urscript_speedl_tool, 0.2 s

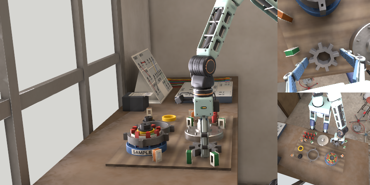R 195 471 1295, 0 100 0, 14 0 99, 123. Base. Camera 495, -1 20 98, 100 6 0

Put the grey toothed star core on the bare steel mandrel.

speedl(in_tool([-0.001, -0.001, 0.002, 0.00, 0.00, 0.00]), a=5)
rq_move(79)
set_base([0.000, 0.000, 0.00])
